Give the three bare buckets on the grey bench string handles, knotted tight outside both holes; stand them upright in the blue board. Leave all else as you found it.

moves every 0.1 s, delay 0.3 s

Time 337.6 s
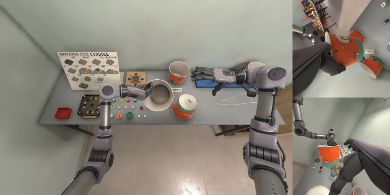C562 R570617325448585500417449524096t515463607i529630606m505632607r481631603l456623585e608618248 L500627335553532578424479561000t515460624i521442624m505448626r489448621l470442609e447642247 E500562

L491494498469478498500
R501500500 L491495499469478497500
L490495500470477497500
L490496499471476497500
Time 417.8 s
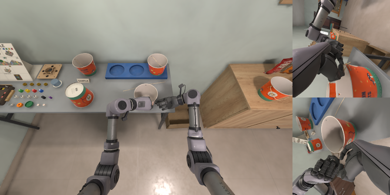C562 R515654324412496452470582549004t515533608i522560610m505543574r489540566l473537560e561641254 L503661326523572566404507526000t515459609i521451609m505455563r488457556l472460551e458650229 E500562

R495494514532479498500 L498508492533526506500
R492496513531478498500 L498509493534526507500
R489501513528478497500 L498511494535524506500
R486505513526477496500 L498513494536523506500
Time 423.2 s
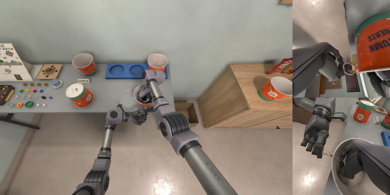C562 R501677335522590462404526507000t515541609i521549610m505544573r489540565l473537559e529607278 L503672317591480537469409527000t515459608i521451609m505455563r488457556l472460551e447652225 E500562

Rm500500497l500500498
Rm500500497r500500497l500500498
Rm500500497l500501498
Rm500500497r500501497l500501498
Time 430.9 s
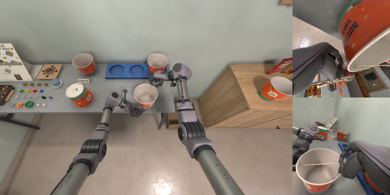C562 R511656360461591486420475555000t514542608i521548609m505545563r488543556l472540551e549621275 L498673319595484474487402515000t514458608i521452609m505455563r488457556l472460551e443637257 E500562

Lt503495498i500504498
Lm500500501r500501501l500500501
Lm500500502
Lt503496498i500503498m500501503r500501502l500500502
Lt502500499i500499499m500501503r500501502l500501502
Lm500501504r500501504l500501503
Lt502499499i500501499m500500504r500501504l500501503
L500500499499499500500t501498499
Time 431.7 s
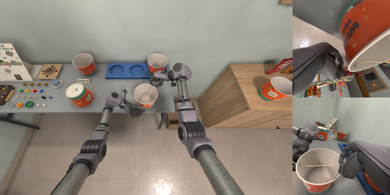C562 R511656360461591485420475555000t514542609i521548610m505545563r488543556l472540551e549621275 L498673319595484474487402515000t514458608i521451609m505455564r488458557l472460552e443637257 E500562

L499498498496495501500t501501500i500499500m500500502r500500502l500501502
R499501499 L497495497491489502500t501506500i501493500m500500504r500501503l500501503
R499502498 L494492494485481504500t501509501i501489501m500500505r500501504l500501503
R499502497 L493490492482475504500m500500504l500500503
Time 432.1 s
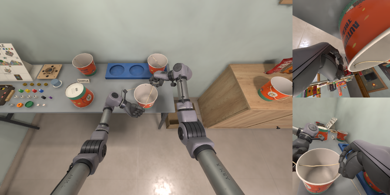C562 R511656360461591485420475555000t514542609i521548610m505545563r488543556l472540551e549621275 L499673319595483475487402516000t514459608i521450609m505456569r489459561l473461556e443639255 E500562

R499501497 L494490492483478503500t500504500r500500502
L496492495488484502500
L498495499494492501500
L499498500498497500500i500501499
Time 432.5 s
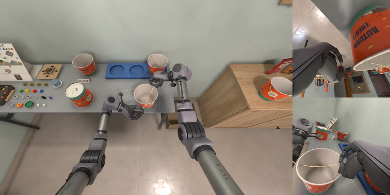C562 R511657359461591485420475555000t514542609i521548610m505545563r488543556l472540551e549622274 L496670318599487507485407533004t515467609i522440610m505456574r489460565l473462559e441647240 E500562

L500500500t500499500
hold
hold
hold
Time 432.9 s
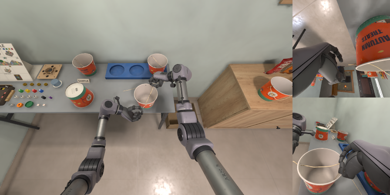C562 R511657359461591485420475555000t514542609i521548610m505545563r488543556l472540551e549622274 L496668318598489519482409538005t515468608i522439610m505456574r489460566l473462560e441648237 E500562

R499498498500499501500 L499498501497497500500
R499495495501498502500 L497495502492492500500
R498491491502497503500 L494490504486484501500
R496489488502495505500 L493485505480478501500
R495487487503494506500 L492483507475475501500
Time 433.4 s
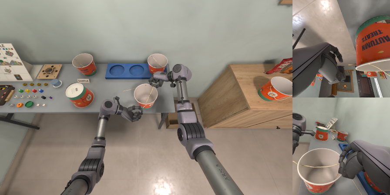C562 R511656358460591485420474554000t514542609i521548610m505545563r488543556l472540551e549623274 L495667318597490523481411541004t515467608i522440609m505456574r489460566l473462560e440648236 E500562

R496486488503495506500 L493483510472475500500
R496487488502496505500 L495484511469477499500
R496489489502496504500 L497485512468479498500
R496490490502496504500 L498486513467480498500
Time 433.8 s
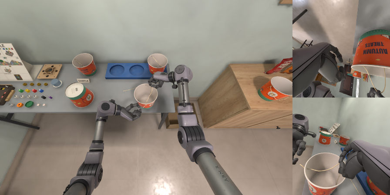C562 R509651353455588486419466547000t514542609i521548610m505545563r488543556l472540551e550626271 L492662322585503553466426558004t515467608i522440609m505456574r489460566l473462560e439650232 E500562

R496490490502496505500 L498486514466480498500
R497491490501496505500 L500488516466480497500
R497492490501496504500 L502490517467479497500
R497492490501496504500 L505491519468479497500
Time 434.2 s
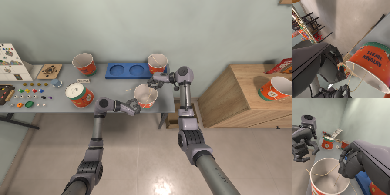C562 R507647349451586486418460542000t514542609i521548610m505545563r488543556l472540551e550628269 L490657327568526569446454571004t515467608i522440609m505456574r489460566l473462560e439648236 E500562

R496493490501497504500 L506492520468479497500
R497494491501497504500 L507492521468480497500
R497494492501497503500 L506494519471481497500
R498495494501498502500 L504495515479486498500
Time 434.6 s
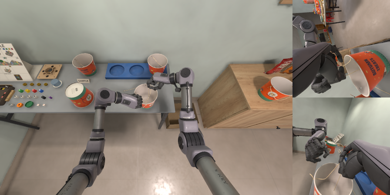C562 R506643345447583485419454536000t514542609i521548610m505545563r488543556l472540551e551630267 L490654334549557566424491564004t515467608i522440609m505456574r489460566l473462560e442644246 E500562

R498497495501498502500 L502497509487491498500
L501499504494495499500
hold
hold
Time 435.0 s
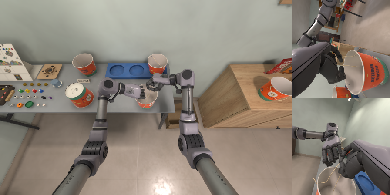C562 R505640341443581484420450532000t514542609i521548610m505545563r488543556l472540551e551632265 L492652342536580548410518539004t515467608i522440609m505456574r489460566l473462560e444637257 E500562

hold
hold
L501501500503501497500t500501500
L504503501506500494500
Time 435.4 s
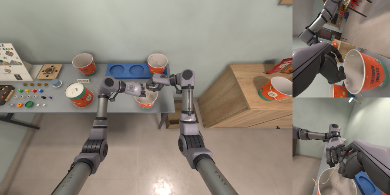C562 R504640340443581484420449531000t514542609i521548610m505545563r488543556l472540551e551632265 L492652342535581547409520535004t515467608i522440609m505456574r489460566l473462560e445637257 E500562

L507506501510500489500
L510508501514500485500
L512509501518500481500
L513510502519500480500
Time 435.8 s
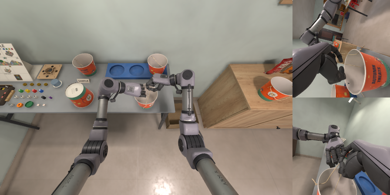C562 R504640340443581484420449531000t514542609i521548610m505545563r488543556l472540551e551632265 L492652343539577550410522536004t515468608i522440609m505456574r489460566l473462560e445638256 E500562

L513510503517500482500
L512509505515499485500
L511507507510499490500
L511506508505500495500
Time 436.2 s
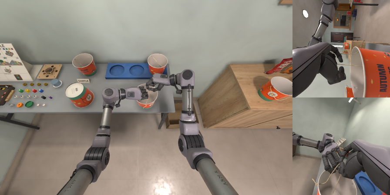C562 R504640340443581484420449531000t514542609i521548610m505545563r488543556l472540551e551632265 L499655344557547567418536545005t515468608i522440609m505456574r489460566l473462560e448643248 E500562

L507503507
L504502505501500500500
L502501502
hold
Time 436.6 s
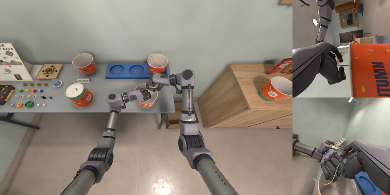C562 R504640340443581484420449531000t514542609i521548610m505545563r488543556l472540551e551632265 L503657347562532572423540549005t515468608i522440609m505456574r489460566l473462560e451642249 E500562

hold
hold
Lt501498500i500502500
Lt500495500i499504500
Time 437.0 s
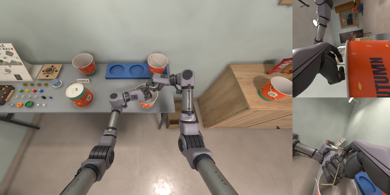C562 R504640340443581484420449531000t514542609i521548610m505545563r488543556l472540551e551632265 L504658348562531572423540550005t515468608i522440609m505456574r489460566l473462560e452641251 E500562

Li499504500
Lt500496500i500505500
Lt500497500i499505500
Lt500497500
